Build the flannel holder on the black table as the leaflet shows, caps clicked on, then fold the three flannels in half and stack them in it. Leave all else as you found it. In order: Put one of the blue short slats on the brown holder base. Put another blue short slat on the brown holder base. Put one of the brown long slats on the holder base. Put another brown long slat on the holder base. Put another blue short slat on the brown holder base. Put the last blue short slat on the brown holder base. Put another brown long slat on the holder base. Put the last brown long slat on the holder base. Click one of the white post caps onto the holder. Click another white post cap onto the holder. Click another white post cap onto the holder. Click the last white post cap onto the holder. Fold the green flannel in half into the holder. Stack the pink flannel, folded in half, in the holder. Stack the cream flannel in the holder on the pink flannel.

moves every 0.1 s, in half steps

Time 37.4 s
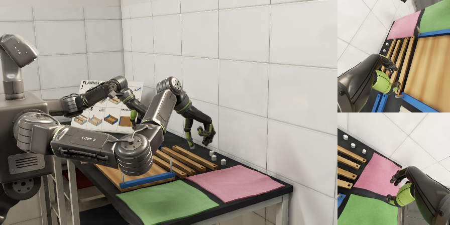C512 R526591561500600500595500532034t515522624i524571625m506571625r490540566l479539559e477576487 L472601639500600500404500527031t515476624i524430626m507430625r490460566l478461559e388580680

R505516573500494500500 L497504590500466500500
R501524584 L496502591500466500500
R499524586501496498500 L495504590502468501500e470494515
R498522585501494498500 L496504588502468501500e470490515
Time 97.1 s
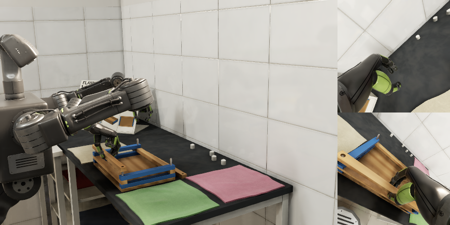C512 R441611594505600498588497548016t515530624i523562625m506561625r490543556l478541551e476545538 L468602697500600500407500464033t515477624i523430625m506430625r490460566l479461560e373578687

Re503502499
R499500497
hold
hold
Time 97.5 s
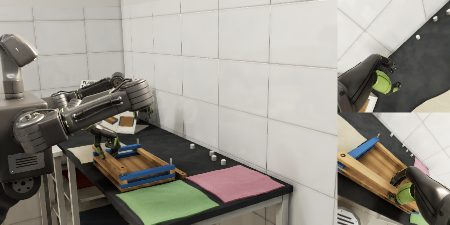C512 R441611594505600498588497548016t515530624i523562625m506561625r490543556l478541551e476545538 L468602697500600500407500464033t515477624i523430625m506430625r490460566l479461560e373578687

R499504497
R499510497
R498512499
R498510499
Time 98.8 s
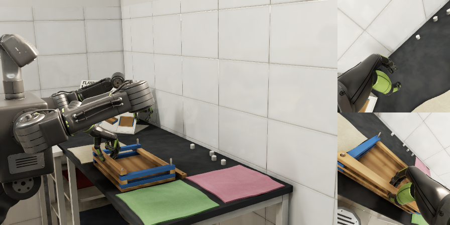C512 R441612594505600498588497548020t515528624i524563625m506563626r490543556l478541551e476546539 L468602698500600500407500464033t515477624i523430625m506430625r490460566l479461560e373578687

R499464497t500496500i500505500m500505500
R499484497t500494500i500508500m500509500r500498503l500500503
Rt500496500i500505500m500506500r500497504l500499503
Rr500498506l501498506
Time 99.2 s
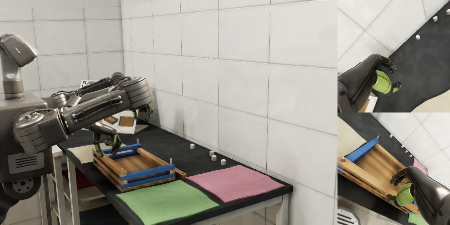C512 R441609594505600498588497548032t515523624i524570625m506571626r490541559l478541553e476544538 L468602697500600500407500464033t515477624i523430625m506430625r490460566l479461560e373578687

R503498499502500501500l500499503
R528494508502500504500l500500502
R557490518502498504500r500500502l500500502
R573486523501498505500r500500502
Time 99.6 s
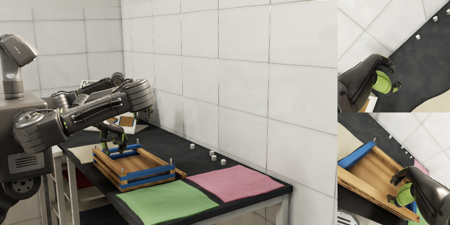C512 R449608597502600499587498549032t515523624i524570625m506571626r490540563l478540557e478545532 L468602697500600500407500464033t515477624i523430625m506430625r490460566l479461560e373578687

R573488526501498505500r500500502
R574494533r500500502l501500501
R575502538502500501500l501500501
R577506542
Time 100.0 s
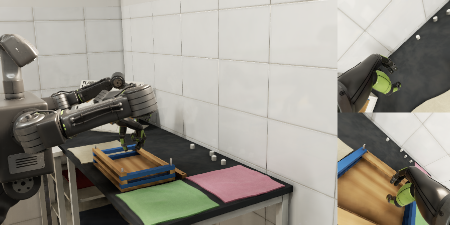C512 R466607605499600499587501549032t515523624i524570625m506571626r490540565l479540559e480548525 L468602697500600500407500464033t515477624i523430625m506430625r490460566l479461560e373578687

R576506541l500500501
R577506539
R578506540
R578508540
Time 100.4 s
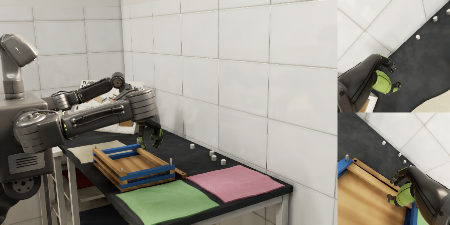C512 R483609615499600499587501549032t515523624i524570625m506571626r490540566l478539559e480551528 L468602697500600500407500464033t515477624i523430625m506430625r490460566l479461560e373578687

R577510539
R567532536
R552552529
R527552514
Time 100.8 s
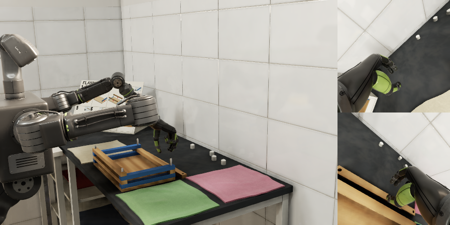C512 R496618622499600499587501549032t515523624i524570625m506571626r490540566l478540559e480557533 L468602698500600500407500464033t515477624i523430625m506430625r490460566l479461560e373578687

R506540501
R495532497
R494532499
R496526500
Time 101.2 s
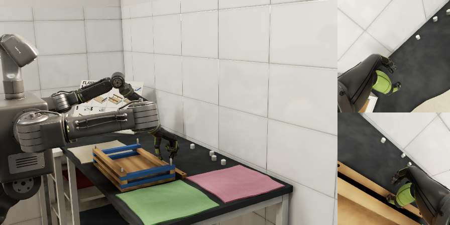C512 R496625623500600500587500549032t515523624i524570625m506571626r490540566l478540559e481561534 L468602697500600500407500464033t515477624i523430625m506430625r490460566l479461560e373578687

R499518497
R499508497
hold
hold
hold
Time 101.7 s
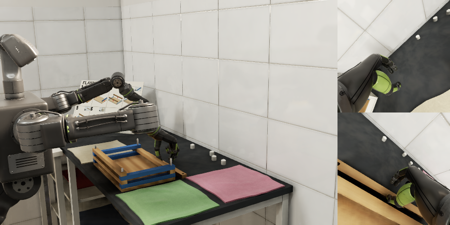C512 R496627623500600500587500549032t515523624i524570625m506571626r490540566l478540559e481563534 L468602697500600500407500464033t515477624i523430625m506430625r490460566l479461560e373578687

R504502500t500501500
R511502502
R512502503
R512504503
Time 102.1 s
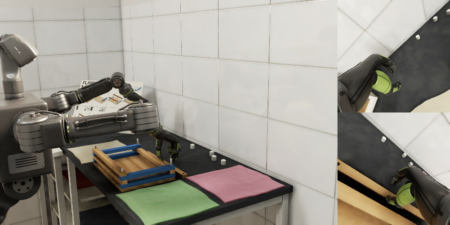C512 R498627624500600500587501549035t515520625i524570625m506571626r490540566l478540559e481563535 L468602697500600500407500464033t515477624i523430625m506430625r490460566l479461560e373578687

R512504503t500504500
R512504503t501507499
R512504503t501508499
R511504502t501508499
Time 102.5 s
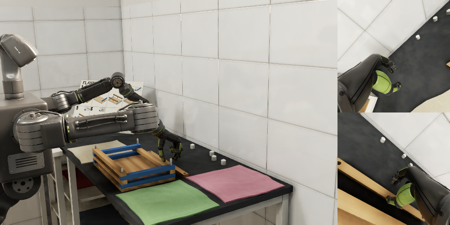C512 R500627625499600500587501549035t515520625i524570625m506571626r490540566l478540559e480563536 L468602697500600500407500464033t515477624i523430625m506430625r490460566l479461560e373578687

R509502501t501508499
Rt501508499
Rt500506499
hold
Rt500504500
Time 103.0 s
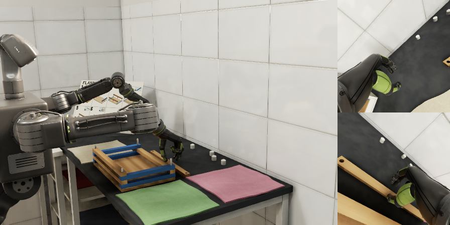C512 R501627625499600500587501549031t515525624i524570625m506571626r490540566l478540559e480564537 L468602697500600500407500464033t515477624i523430625m506430625r490460566l479461560e373578687

R499494497
R498488496t500503500
R489490491501506498500
R480496486501512498500t500498500
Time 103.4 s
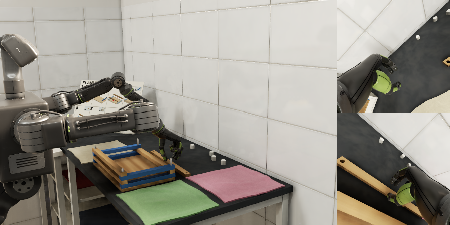C512 R500626624500600500589500546028t515528624i524570625m506571626r490540566l478540559e480563536 L468602698500600500407500464033t515477624i523430625m506430625r490460566l479461560e373578687

R484506488500510500500t500496500
R492514493
R498518496
R501516498
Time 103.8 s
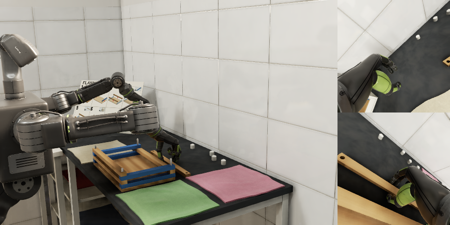C512 R498629623500600500590500543032t515524624i524570625m506571626r490540566l478540559e480564536 L468602697500600500407500464033t515477624i523430625m506430625r490460566l479461560e373578687

R498510499
hold
hold
R499498497
Rt500505500i500496500m500494499
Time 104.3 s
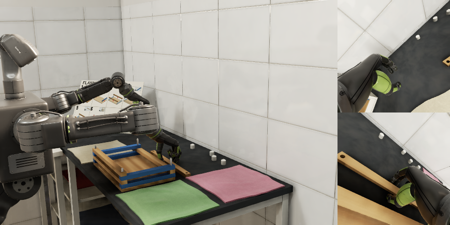C512 R498630623500600500590500544032t515524624i524570625m506571626r490540566l478540559e480565536 L468602697500600500407500464033t515477624i523430625m506430625r490460566l479461560e373578687

hold
Ri500496500m500495500
R499498497t500504500i500496500m500501500
Ri500496500m500501500
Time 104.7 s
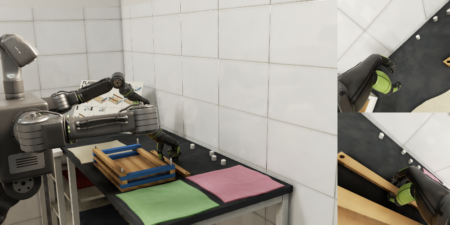C512 R498630623500600500590500544022t515529624i524566625m506566625r490540566l478540559e480565536 L468602697500600500407500464033t515477624i523430625m506430625r490460566l479461560e373578687

Rt500504500i500496500
Rt500504500i500501500
Rt500505498i499497499m500498499
Rt501514496i499492498m500493498r500500498l501500498
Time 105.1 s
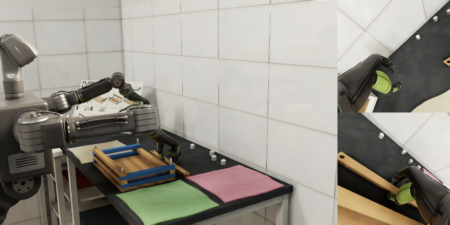C512 R498630623500600500590500543019t515531624i524565625m506566625r490540566l478540559e480565536 L468602697500600500407500464033t515477624i523430625m506430625r490460566l479461560e373578687

Rt502522492i498487496m500489496r500500497
Rt502523491i498486495l501500497
R499496497t502523491i498486495m499490496r500500497
R499484497r500500497l500500498
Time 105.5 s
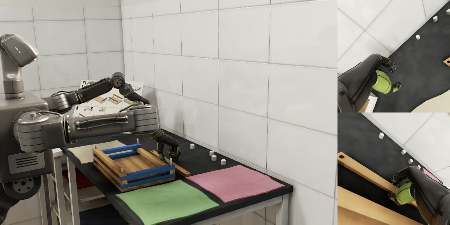C512 R498630623500600500590500543016t515532624i523564625m506564624r490540562l479540556e480565536 L468602697500600500407500464033t515477624i523430625m506430625r490460566l479461560e373578687

R498468499l500500498
R498450499r500500497l500500498
R499438497
R499432497r500501497l500501498
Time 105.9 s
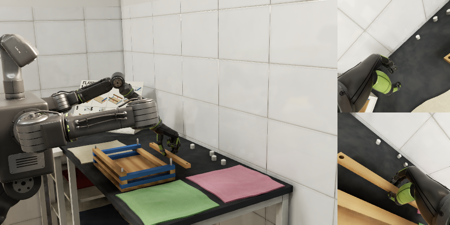C512 R498619623500600500590500544016t515532624i523564625m506564624r490540559l479540554e480560536 L468602697500600500407500464033t515477624i523430625m506430625r490460566l479461560e373578687

R498436496
R488444493501498498500
R478452489502496497500m500490496r500501498l500501498e496468491
R472456488500496496500
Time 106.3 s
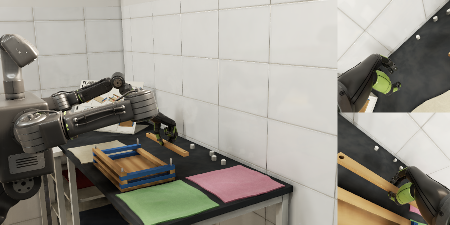C512 R495608622502600501589498545016t515533624i523564625m506564624r490541557l478541552e480553533 L468602697500600500407500464033t515477624i523430625m506430625r490460566l479461560e373578687

R471462487499496497500
R465478484r499502499
R462498477
R459506475
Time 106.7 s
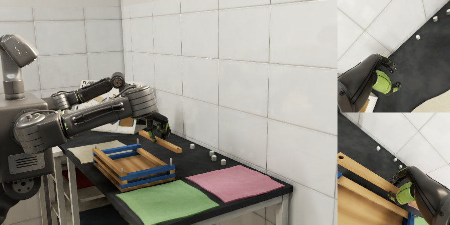C512 R488605618503600500589498546016t515533624i524564625m506564624r490543556l478542551e479549531 L468602697500600500407500464033t515477624i523430625m506430625r490460566l479461560e373578687

R462506477
R476502486
hold
R499498497
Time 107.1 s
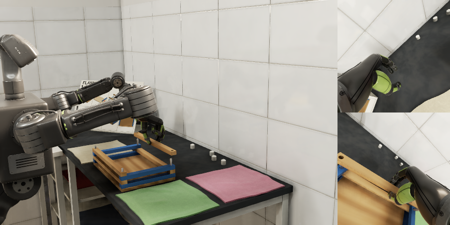C512 R484605616502600500589498546016t515533624i524564625m506564624r489543556l478542551e480549529 L468602697500600500407500464033t515477624i523430625m506430625r490460566l479461560e373578687

hold
hold
R498500496
R498504496
R498506496501502498500
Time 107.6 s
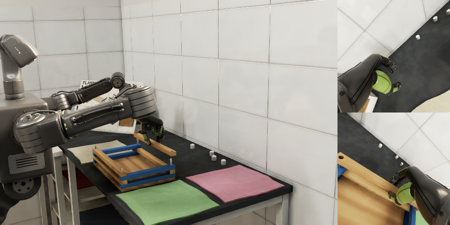C512 R484606616502600500589498546016t515533624i524564625m506564624r489543556l478542551e480549529 L468602697500600500407500464033t515477624i523430625m506430625r490460566l479461560e373578687

R497506498
R495506497502502501500
R496506495502502501500
Rt504522492
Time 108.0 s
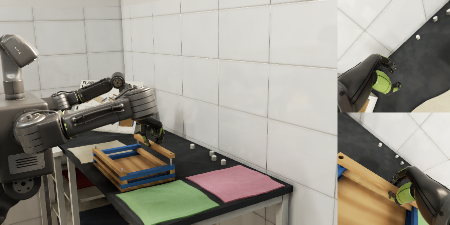C512 R483608616502600501589497545016t515532624i524564625m506564624r489543556l478542551e480550529 L468602697500600500407500464033t515477624i523430625m506430625r490460566l479461560e373578687

hold
hold
hold
R500498496501502498500
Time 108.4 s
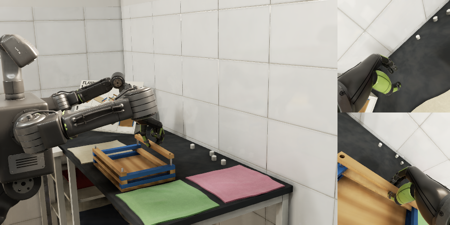C512 R483608616503600501589497545016t515532624i524564625m506564624r489543556l478542551e480550529 L468602697500600500407500464033t515477624i523430625m506430625r490460566l479461560e373578687

R500502496
R500506496
R499508497
R499510497
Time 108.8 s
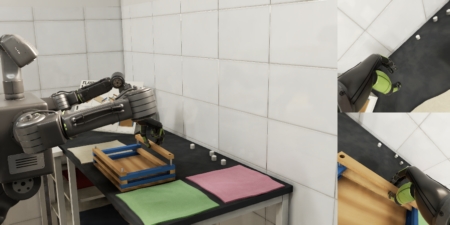C512 R483609616504600502590496544016t515532624i523563625m506564624r489543556l478542551e480551529 L468601697500600500407500464033t515477624i523430625m506430625r490460566l479461560e373578687

R499514497
R499518497
hold
hold
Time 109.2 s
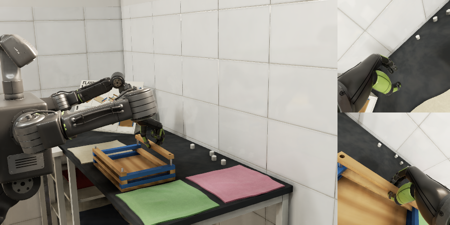C512 R483609616504600502590495544016t515532624i523563625m506563624r489543556l478542551e480551529 L468601697500600500407500464033t515477624i523430625m506430625r490460566l479461560e373578687

R498506496
R498498496
R498498496497498501500
R498498496499496502500
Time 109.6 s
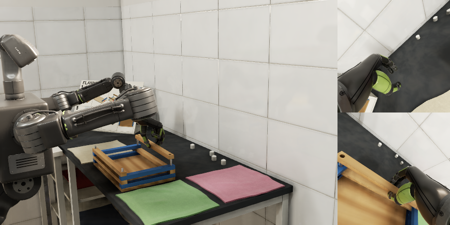C512 R483609616503600501589497545016t516532624i523563625m506564624r489543556l478542551e480551530 L468602698500600500407500464033t515477624i523430625m506430625r490460566l479461560e373578687

hold
R498498496
hold
Rt502523492
hold
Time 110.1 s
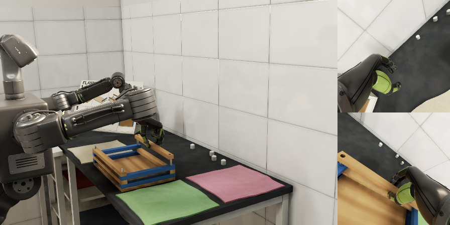C512 R483609615503600501589497545016t516532624i523563625m506563624r489543556l478542551e480551529 L468602697500600500407500464033t515477624i523430625m506430625r490460566l479461560e373578687

R499494497501498498500
R501492498
R501492498
hold
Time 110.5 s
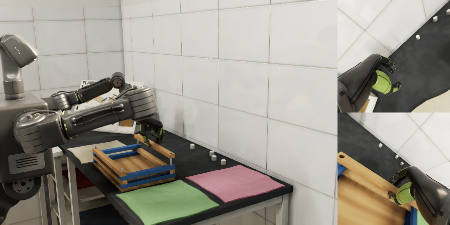C512 R483608615503600502589496546016t515532624i523563625m506563624r489543556l478542551e480550529 L468602697500600500407500464033t515477624i523430625m506430625r490460566l479461560e373578687

hold
hold
R498504499
R498510499
R498512496
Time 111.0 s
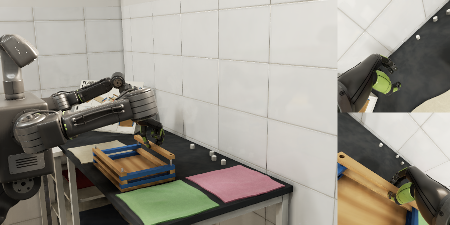C512 R483609616503600502589496546016t515532624i523563625m506563624r489543556l478542551e480551529 L468602697500600500407500464033t515477624i523430625m506430625r490460566l479461560e373578687

R498510496
hold
hold
hold
R499502497
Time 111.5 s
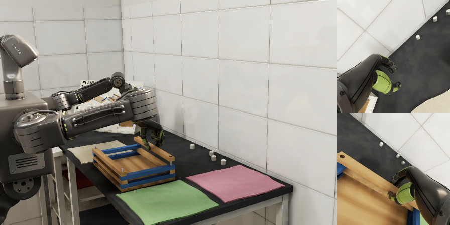C512 R483611615503600502589496546016t515532624i523563625m506563624r489543556l478542551e480552529 L468602697500600500407500464033t515477624i523430625m506430625r490460566l479461560e373578687

R499508497
R501512498t501524491m500491497
R501510498
R499510497
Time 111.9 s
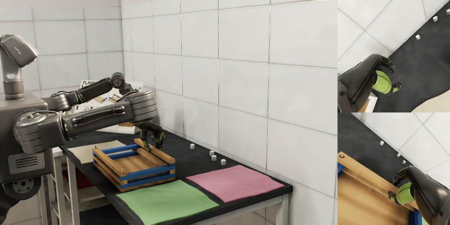C512 R483613616503600501589496546016t515532624i523563625m506564624r489543556l478542551e480553529 L468602697500600500407500464033t515477624i523430625m506430625r490460566l479461560e373578687

R499510497
R499510497500500500500
R499508497
hold
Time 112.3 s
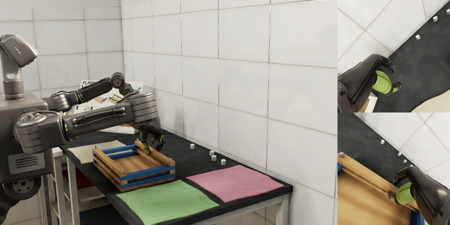C512 R483615616503600502589496546016t515532624i523563625m506563624r489543556l478542551e481554530 L468602697500600500407500464033t515477624i523430625m506430625r490460566l479461560e373578687

R499502497
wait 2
Rt501512496i499493498m500495498
R499496497t500499500i500499500m500499500
R499476497t500498500i500502500m500502500
R502456497t500497500i500504500m500504500
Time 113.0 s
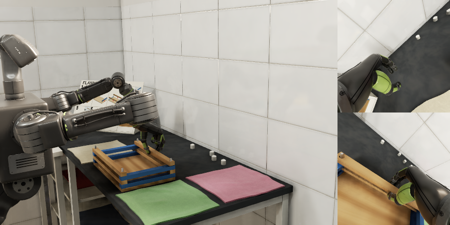C512 R483614616503600501589497546020t515529624i524564625m507564625r489543556l478542551e480553530 L468602697500600500407500464033t515477624i523430625m506430625r490460566l479461560e373578687

R517454487t500493500i500508500m500508500r500499502l500499501
R534468478t500493500r501496503l501497503
R543476475t500495500i500504500m500503501r500499505l501498505
R542478476r500499504
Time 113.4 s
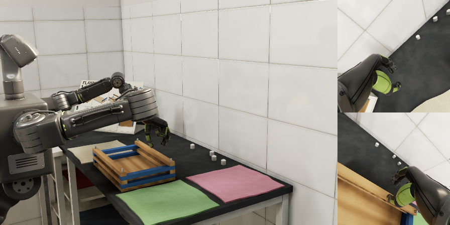C512 R490606612503600501589497546034t515523624i524571625m507572625r490540559l478539554e481550524 L468602697500600500407500464033t515477624i523430625m506430625r490460566l479461560e373578687

R525486485r500500506
Rl500500502
Rr500500504
Rr500500502l500500502
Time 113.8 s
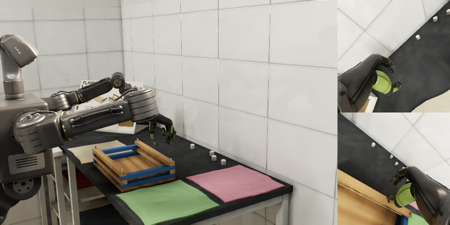C512 R493605611503600501589497546034t515522624i524572625m507571625r490540565l478539557e481550522 L468602697500600500407500464033t515477624i523430625m506430625r490460566l479461560e373578687

hold
Rl501500502
B504500500
B514500500
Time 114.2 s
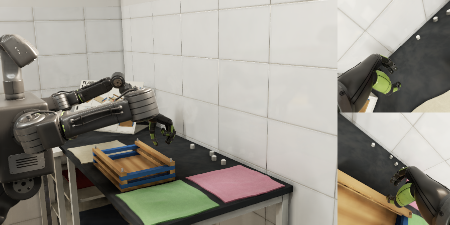C512 R493604611503600502589496546034t515522624i524572625m507571625r490540566l479539559e481550522 L468601698500600500407500464033t515477624i523430625m506430625r490460566l479461560e374578687

B527500500
B535500500
B533500500
B523500500
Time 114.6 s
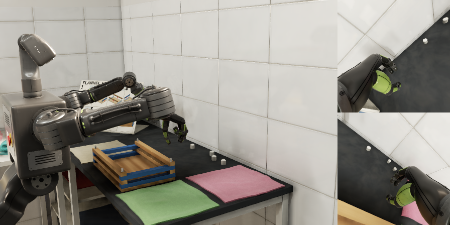C512 R507606619503600501589497546034t515522624i524572625m507571625r490540566l479539559e492550529 L482603705500600500407499464033t515477624i523430625m506430625r490460566l479461560e385578694

hold
hold
hold
hold
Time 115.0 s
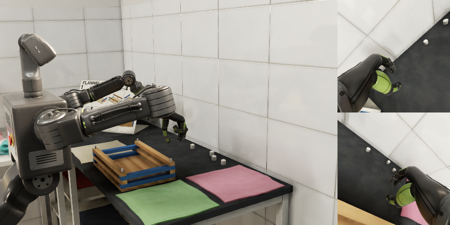C512 R505604618504600502589496546034t515522624i524572625m507571625r490540566l479539559e494550529 L480601704501600500407501464033t515477624i523430625m506430625r490460566l479461560e386578695

hold
hold
hold
hold
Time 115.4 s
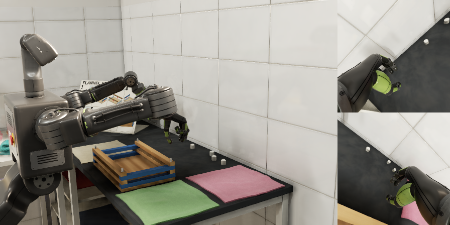C512 R507605619503600501589497546034t515522624i524572625m507571625r490540566l479539559e494550530 L482602705500600500407500464033t515477624i523430625m506430625r490460566l479461560e387578695

hold
hold
R537508497
R573516495499498502500
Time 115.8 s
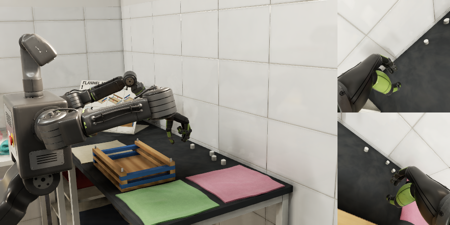C512 R512606618503600501589497546034t515522624i524572625m507571625r490540566l479539559e495551529 L481602705500600500407500464033t515477624i523430625m506430625r490460566l479461560e387578695

R587518494
R587516494501498503500
R587514494
R587514494499498502500
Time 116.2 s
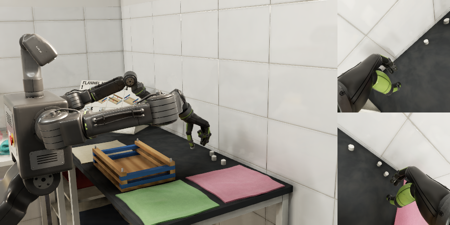C512 R531610618501600500588499548034t515522624i524572625m507571625r490540566l479539559e495555529 L482602705500600500407500464033t515477624i523430625m506430625r490460566l479461560e387578695

R585514495
R582516496500498500500
R568524499
R552532503
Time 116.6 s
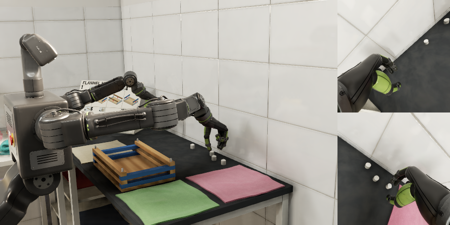C512 R548615618499600500587501549034t515522624i524572625m507571625r490540566l479539559e495560534 L482602705500600500407500464033t515477624i523430625m506430625r490460566l479461560e387578695

R544536505
R540534503
R525520501
R507506500
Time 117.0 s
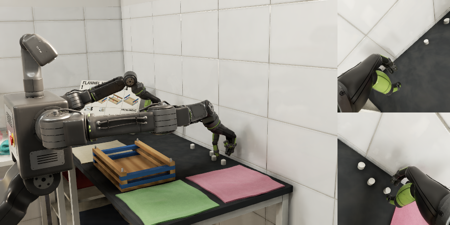C512 R555621619500600500587501549034t515522624i524572625m507571625r490540566l479539559e495566540 L482602705500600500407500464033t515477624i523430625m506430625r490460566l479461560e387578695

hold
hold
hold
hold
R499512497
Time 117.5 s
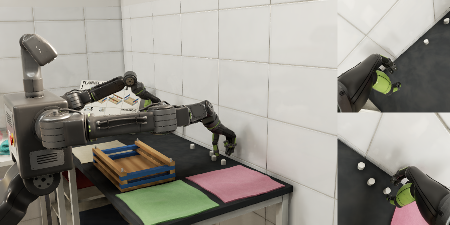C512 R555621619500600500587500549034t515522624i524572625m507571625r490540566l479539559e495566540 L482602705500600500407500464033t515477624i523430625m506430625r490460566l479461560e387578695

R498528496
R499536495
R499532495
R499518497
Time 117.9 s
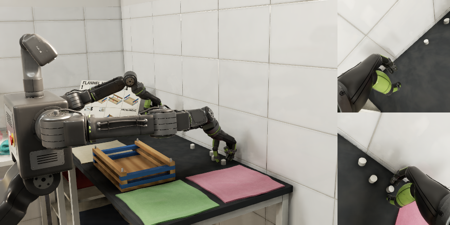C512 R555628619500600500587500549034t515522624i524572625m507571625r490540566l479539559e495569540 L482602705500600500407500464033t515477624i523430625m506430625r490460566l479461560e387578695

hold
hold
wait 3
R497498498
hold
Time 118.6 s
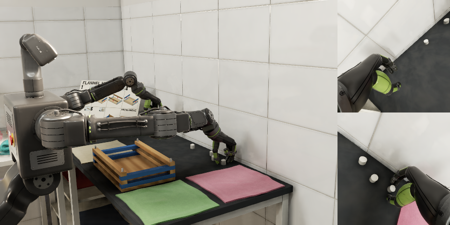C512 R555629619500600500587500549034t515522624i524572625m507571625r490540566l479539559e495570541 L482602705500600500407500464033t515477624i523430625m506430625r490460566l479461560e387578695

hold
hold
Rt500505500i500496500m500495500
hold
Ri500496500m500495500
